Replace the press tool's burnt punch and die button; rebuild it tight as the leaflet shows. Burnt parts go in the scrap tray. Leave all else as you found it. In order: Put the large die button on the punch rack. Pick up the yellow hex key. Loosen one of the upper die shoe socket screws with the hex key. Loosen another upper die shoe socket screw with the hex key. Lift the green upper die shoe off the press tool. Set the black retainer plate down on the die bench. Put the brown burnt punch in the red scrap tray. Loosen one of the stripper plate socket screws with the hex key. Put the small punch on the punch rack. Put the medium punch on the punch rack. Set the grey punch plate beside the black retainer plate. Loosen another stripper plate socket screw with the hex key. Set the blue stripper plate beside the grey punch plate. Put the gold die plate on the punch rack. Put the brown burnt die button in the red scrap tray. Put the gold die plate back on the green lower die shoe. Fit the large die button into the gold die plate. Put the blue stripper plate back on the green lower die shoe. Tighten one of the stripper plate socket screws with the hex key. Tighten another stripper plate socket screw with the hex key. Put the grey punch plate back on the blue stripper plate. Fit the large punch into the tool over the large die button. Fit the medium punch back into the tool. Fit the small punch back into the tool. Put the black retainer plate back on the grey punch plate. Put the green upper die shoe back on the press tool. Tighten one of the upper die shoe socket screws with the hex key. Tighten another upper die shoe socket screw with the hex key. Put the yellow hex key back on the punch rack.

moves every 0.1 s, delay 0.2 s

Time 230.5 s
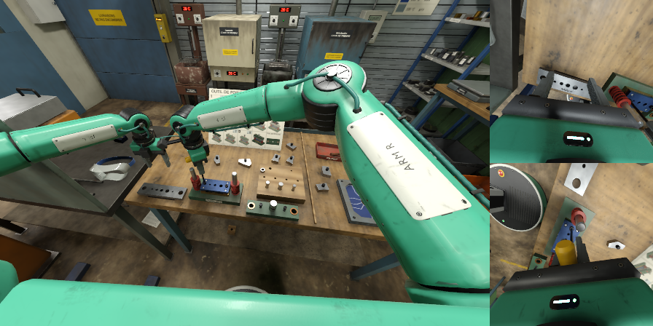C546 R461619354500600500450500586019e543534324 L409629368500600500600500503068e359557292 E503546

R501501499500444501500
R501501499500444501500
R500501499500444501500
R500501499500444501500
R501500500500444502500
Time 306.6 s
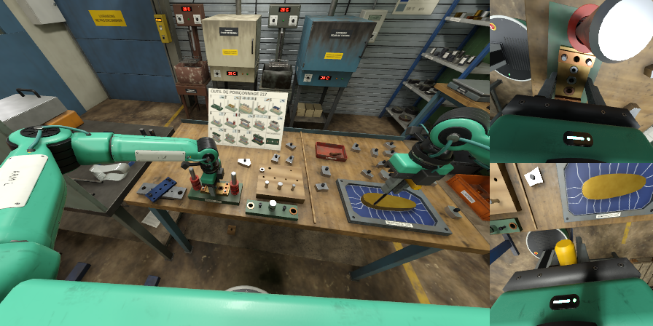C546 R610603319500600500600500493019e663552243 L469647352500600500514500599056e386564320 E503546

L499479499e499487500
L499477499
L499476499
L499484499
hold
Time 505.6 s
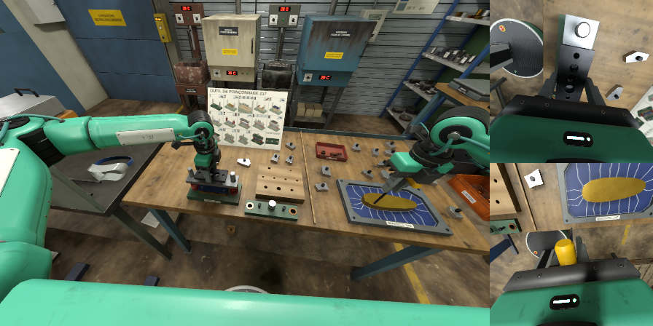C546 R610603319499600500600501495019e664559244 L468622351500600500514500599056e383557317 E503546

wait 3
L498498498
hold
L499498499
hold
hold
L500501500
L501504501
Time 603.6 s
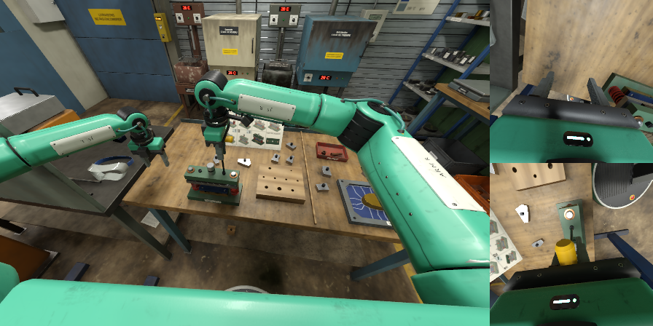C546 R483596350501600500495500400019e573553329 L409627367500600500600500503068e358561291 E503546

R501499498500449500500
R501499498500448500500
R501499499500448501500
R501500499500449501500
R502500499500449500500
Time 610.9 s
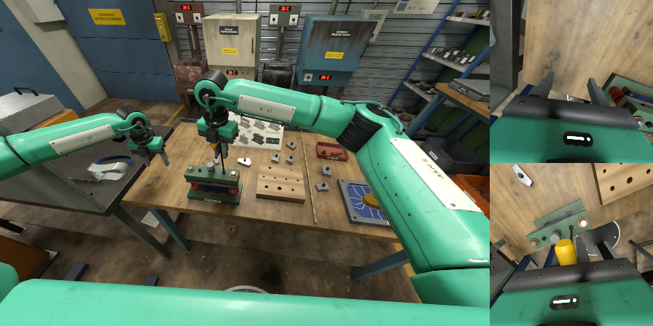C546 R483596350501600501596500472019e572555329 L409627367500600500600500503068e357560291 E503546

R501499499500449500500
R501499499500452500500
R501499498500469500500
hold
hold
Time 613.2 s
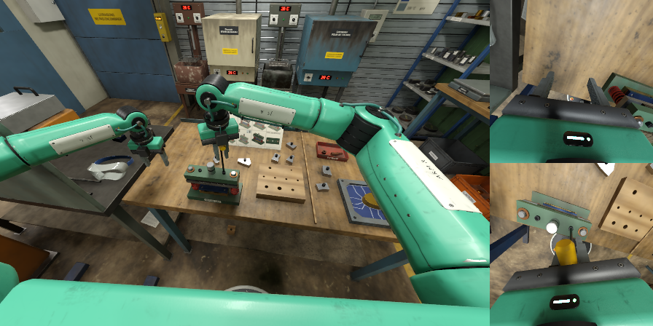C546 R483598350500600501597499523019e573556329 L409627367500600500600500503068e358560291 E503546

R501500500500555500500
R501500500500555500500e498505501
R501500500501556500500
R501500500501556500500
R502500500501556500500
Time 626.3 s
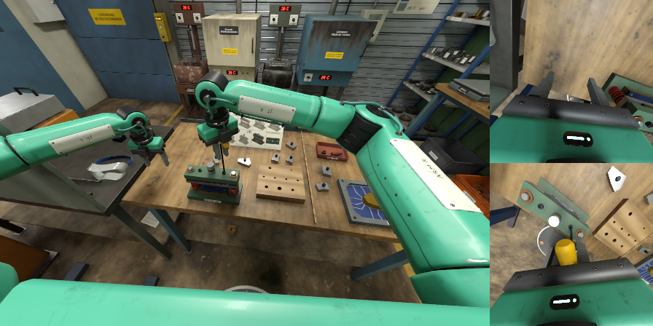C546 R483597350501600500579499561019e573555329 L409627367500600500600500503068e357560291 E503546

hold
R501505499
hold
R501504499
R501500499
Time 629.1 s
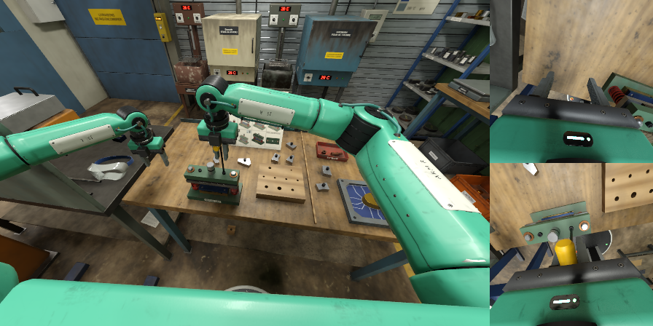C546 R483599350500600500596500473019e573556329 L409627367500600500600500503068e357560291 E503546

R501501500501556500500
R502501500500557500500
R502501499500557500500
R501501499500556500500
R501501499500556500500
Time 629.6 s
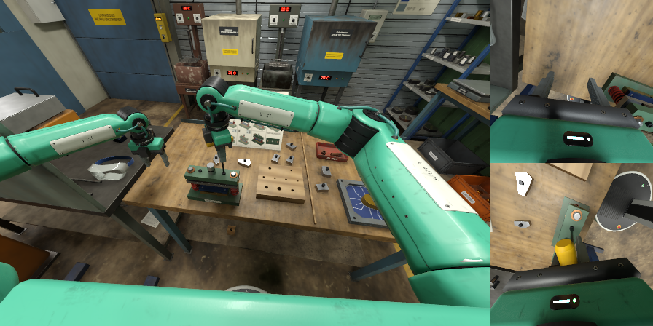C546 R483600350500600500527500404019e573558329 L409627367500600500600500503068e358560291 E503546

R501501499500556500500
R501501499500556500500
R501501499500557500500
R500501499500557500500
R500501500500556500500
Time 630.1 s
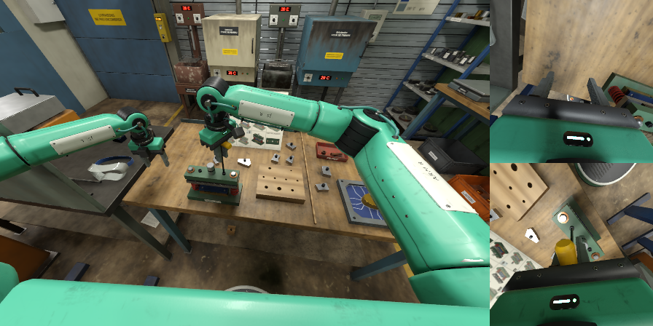C546 R483600350500600500432500427019e573558329 L409627367500600500600500503068e357560291 E503546

R500501500500556501500
R501501500501556501500
R501501500501556500500e499505500
R501501500501556500500
R501501500500557500500
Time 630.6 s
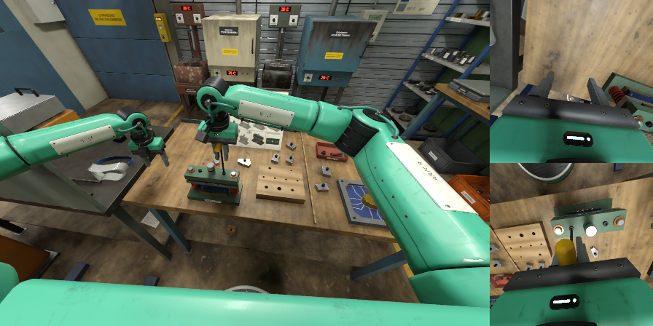C546 R483600350500600500402500521019e573558329 L408627367500600500600500503068e357560291 E503546

R501501500500557500500
R501501500500556500500
R501501499500552500500
R501501499500534500500
hold
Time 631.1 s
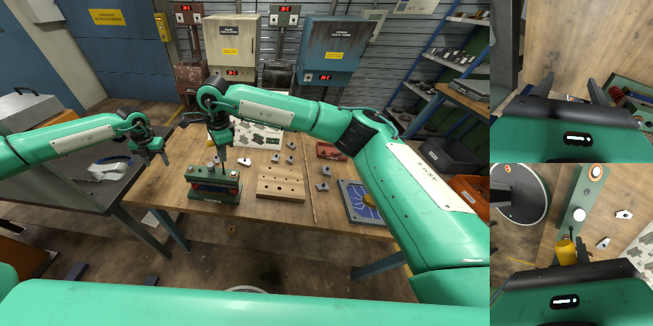C546 R483599350500600500467500595019e573559329 L409627367500600500600500503068e357560291 E503546

hold
hold
R501495499501495500500
R501490499501486500500
R501491499501470500500
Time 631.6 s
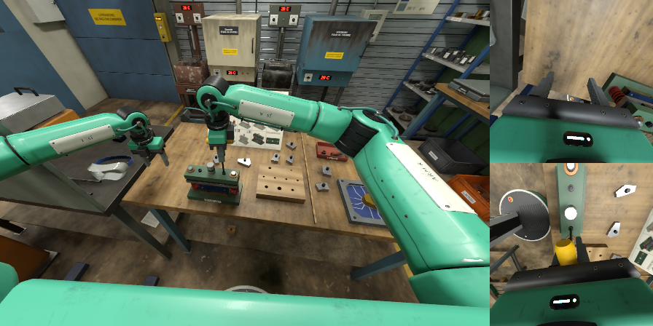C546 R483599350500600500496500600019e573559329 L409627367500600500600500503068e357560291 E503546

R501496498500455500500
R501499498500447500500
R501499498501445500500
R501499498501446500500
R501499498500446500500
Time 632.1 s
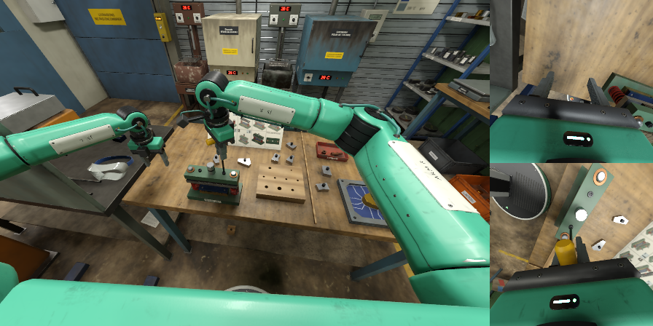C546 R483597350500600500439500579019e572557329 L409627367500600500600500503068e357560291 E503546

R501499498500445500500
R501499498501446501500
R501499498501446501500
R501499498500446500500
R501499499500445500500
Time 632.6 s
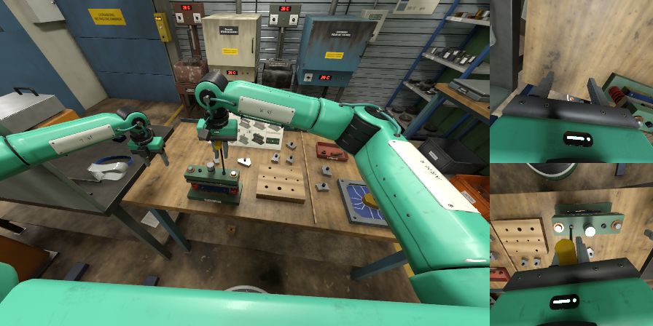C546 R483597350500600501400500491019e573557329 L409627367500600500600500503068e358560291 E503546

R501499499501446500500
R501499499501446501500
R501499499500445500500
R502499499500446500500
R501499498501446500500
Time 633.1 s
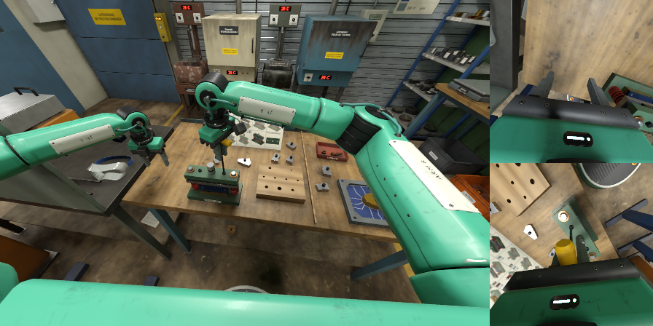C546 R483597350500600501454501411019e573556329 L409627367500600500600500503068e358560291 E503546

R501499498501446501500
R501499499500445500500
R501499499500445500500
R501499499501446500500
R501499499501446500500
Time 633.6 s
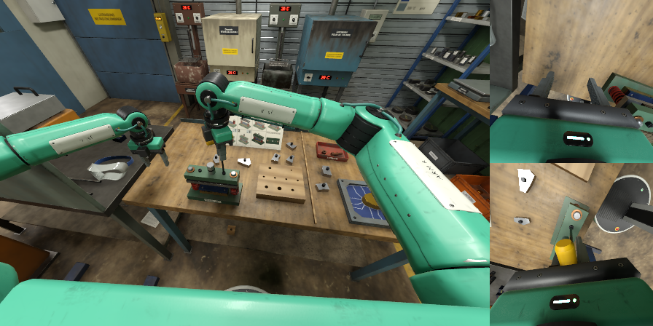C546 R483597350500600501551501414019e573556329 L409627367500600500600500503068e357560291 E503546

R502499499500446500500
R501499498500445500500
R501499498501445500500
R501499499501446500500
R501499499500449500500
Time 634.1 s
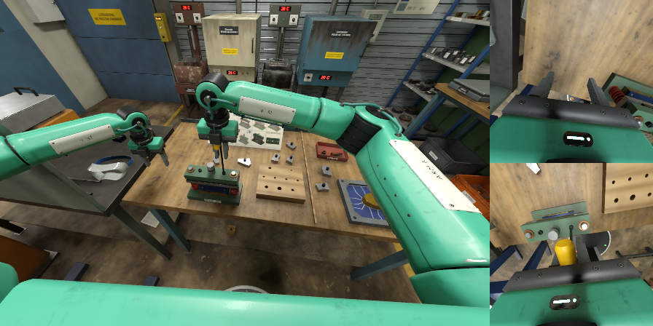C546 R483597350500600500600500497019e573556329 L409627367500600500600500503068e357560291 E503546

R501499499500468500500
hold
R501499499500498500500
hold
hold
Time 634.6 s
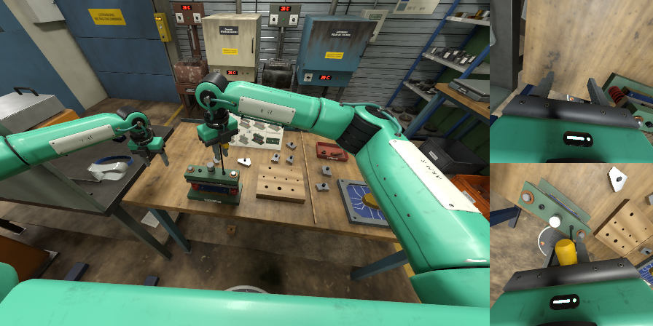C546 R483597350500600500579500561019e573556329 L409627367500600500600500503068e357560291 E503546

R502503499
R502507499
R502506499
hold
hold
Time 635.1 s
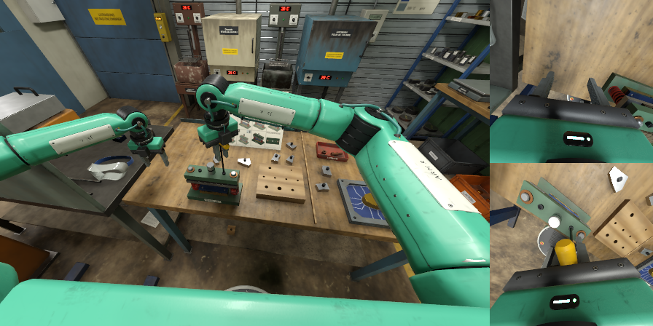C546 R483599350500600500579500561019e573557329 L409627367500600500600500503068e357560291 E503546

R501501499500523500500
R501501499500546500500
R501501499500555500500
R501501500500556500500e499505501
R501501500500556500500
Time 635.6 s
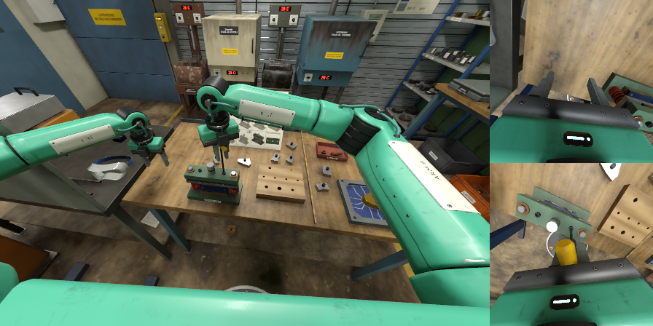C546 R483599350500600500594500533019e573557329 L409627367500600500600500503068e357560291 E503546

R501501500500556500500
R501501500501556500500
R500501500501557500500
R501501500501557500500
R501501500500557500500e498505500
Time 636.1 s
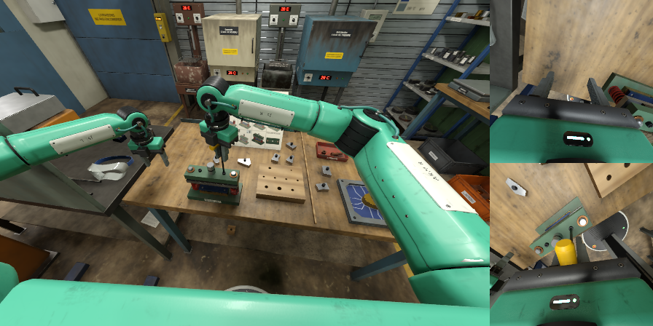C546 R483599350500600500578500437019e573558329 L409627367500600500600500503068e358560291 E503546

R501501500500556500500
R501501500500556500500
R501501499500556500500
R501501499500556500500
R501501499500556500500
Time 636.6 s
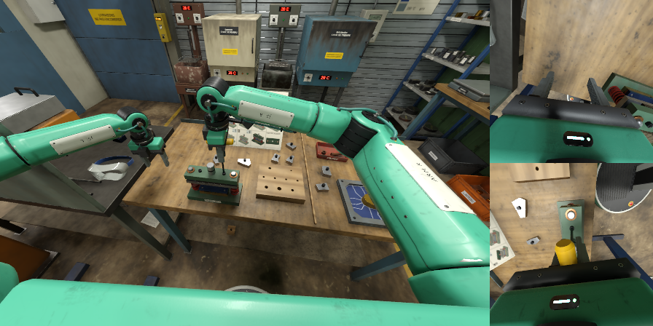C546 R483600350500600500486500401019e572559329 L409627367500600500600500503068e357560291 E503546

R501501499500557500500
R500501499500557500500e498506500
R500501499500556500500
R500501500501556500500
R500501500501556501500
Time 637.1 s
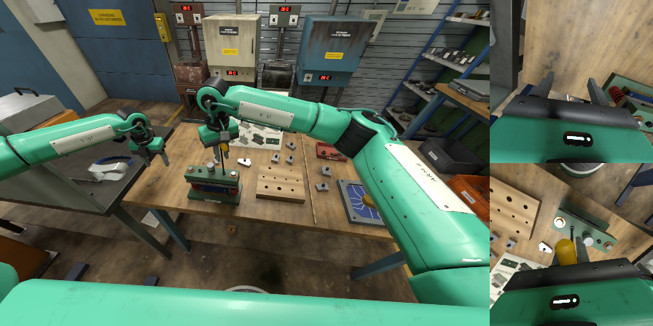C546 R483600350500600500408500461019e572560329 L409627367500600500600500503068e357560291 E503546

R501501500501557501500e502492500 Le501500502
R501501500500557500500
R502501500500557500500
R502501500500558500500
R502501500500559500500
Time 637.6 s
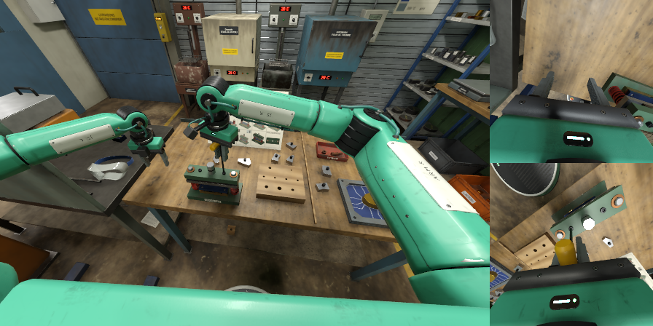C546 R483599350500600500418500557019e573558329 L409627367500600500600500503068e358559291 E503546

R501501499499556500500
R501501499499538500500
hold
R501501500500508501492
hold
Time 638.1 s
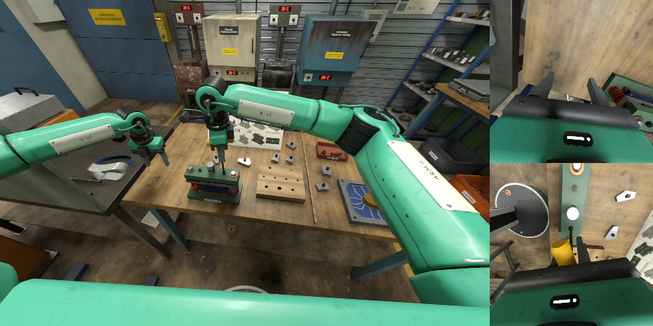C546 R483599350500600501490499600021e572557329 L409627367500600500600500503068e357559291 E503546

hold
hold
R501500499500492500500
R501498499500481500500
R501498499500484501500
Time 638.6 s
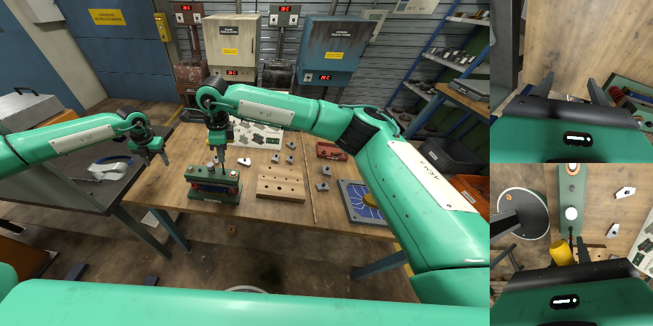C546 R483599350500600501492499600022e573557329 L409627367500600500600500503068e357559291 E503546

hold
hold
R501498498500501500492
R501497498
R501491499
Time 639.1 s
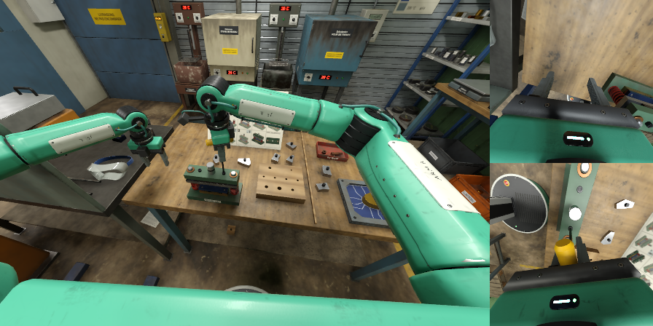C546 R483599350500600501475499597019e573557329 L409627367500600500600500503068e357559291 E503546

R503484499500497500500
R514478503500486500500
R527481507500474500500
R535490511500465500500
R538500513500461500500
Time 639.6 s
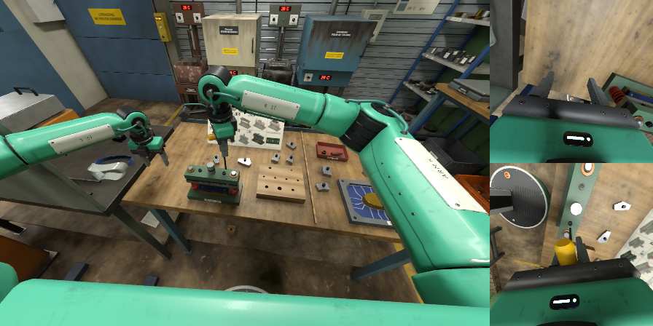C546 R487593351500600501462499592019e575554329 L409627367500600500600500503068e358559291 E503546

R538508513500461500500
R538512512501461500500
R538514512501460500500
R538515512501460500500
R538516512501460500500
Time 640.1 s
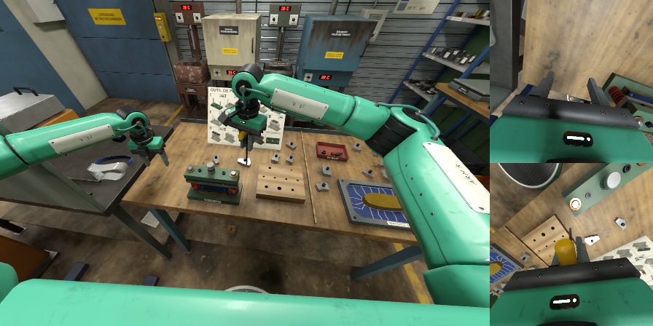C546 R506595358500600501411499545019e590556326 L408627367500600500600500503068e357559291 E503546

R538516512501460500500
R538515513501460500500
R538515513500460500500
R538515512500460500500
R538515512501460500500
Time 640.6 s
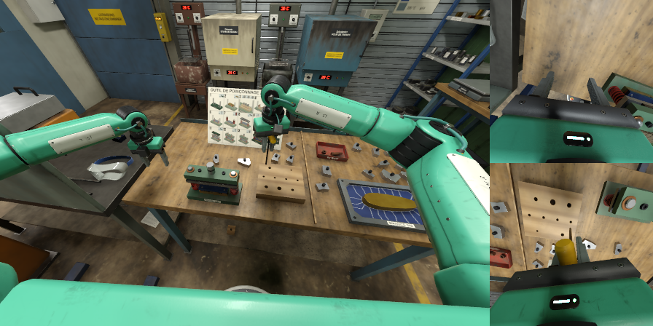C546 R526604366500600501404500473019e605561321 L408627367500600500600500503068e357559291 E503546

R538515512501460500500e521503488
R538516512501460500500
R538516513501460500500
R536517512501461500500
R528520509500470500500
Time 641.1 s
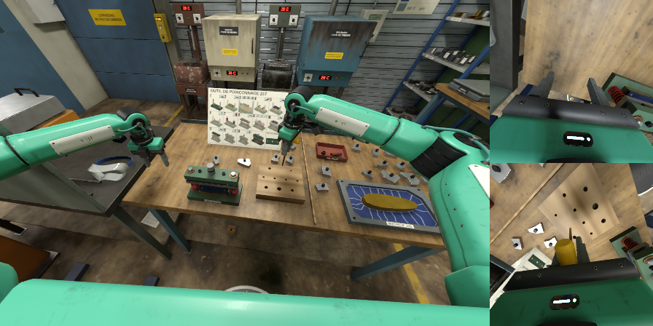C546 R546614373500600501447500415019e617565314 L408627367500600500600500503068e357560291 E503546

R519522506500480500500
R509514502501490500500
hold
R501499499500499500500
hold
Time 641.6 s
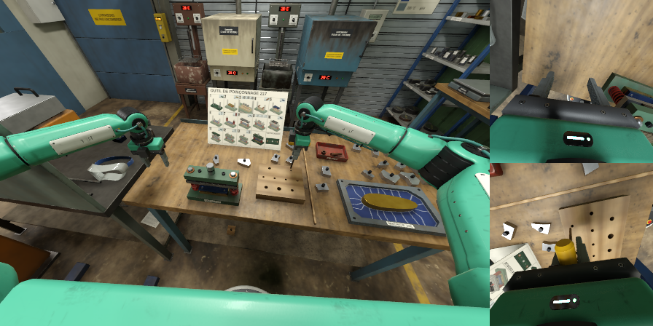C546 R556623377499600501485501401019e623569310 L408627367500600500600500503068e357560290 E503546

R500499499
hold
hold
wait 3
R502502497
R503505495499500500500
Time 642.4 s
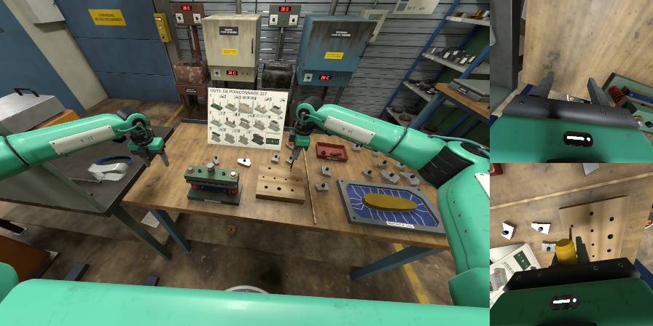C546 R556623377499600500485500401019e623569310 L408627367500600500600500503068e357560291 E503546

R502508495
R501508497
R501505499
hold
hold
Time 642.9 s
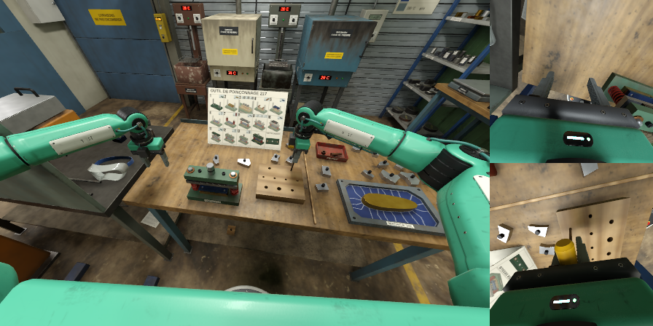C546 R557627376499600499486499401019e623570310 L408627367500600500600500503068e357560291 E503546

hold
R500507499
R500514499
R501513499
R501507499
hold
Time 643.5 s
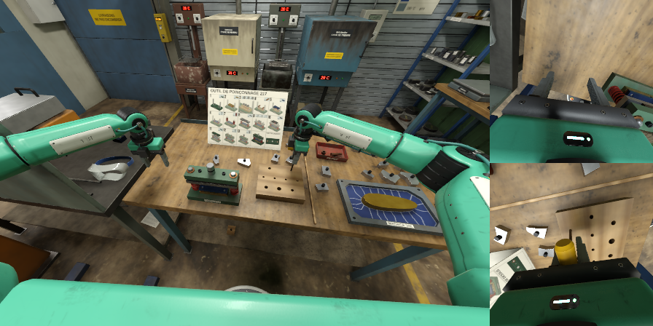C546 R557630376500600499485499401019e623572310 L408627367500600500600500503068e357560291 E503546

hold
hold
R501500499500500500521
hold
hold
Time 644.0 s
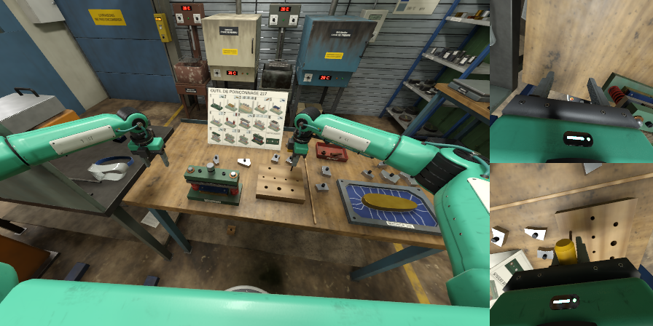C546 R557632376500600499486499401019e623573310 L408627367500600500600500503068e357560291 E503546

hold
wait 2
R501476498
R501453498
R500442499
R499446495
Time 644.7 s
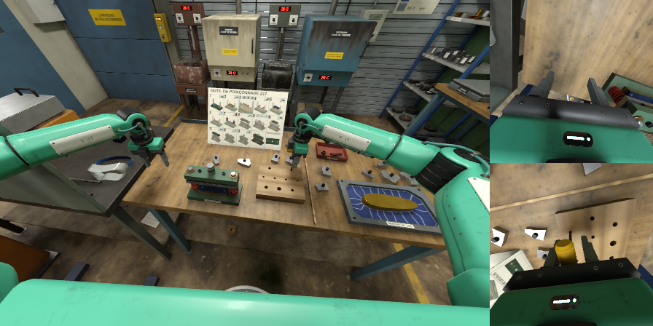C546 R557629375500600499486499401040e623571310 L408627367500600500600500503068e357560290 E503546

R497457480
R496469463
R495476453
R495477455
R497486471
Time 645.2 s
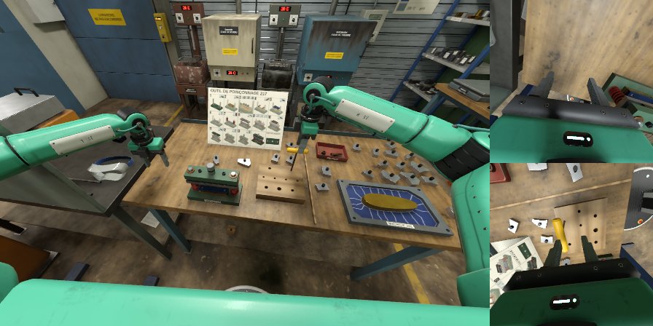C546 R556604368500600499485499401040e627561308 L408628367500600500600500503068e357560290 E503546

R499496489e502496499
R500500498 Le501504501
hold
R501500498500500499500
R501499498
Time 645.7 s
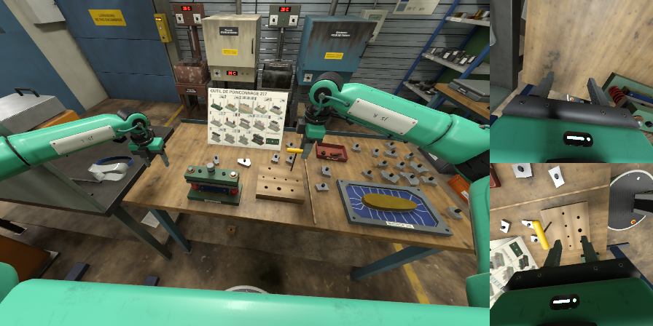C546 R554599356499600499485499401040e631558305 L408628368500600500600500503068e357560291 E503546

hold
hold
hold
hold
R500500500
hold
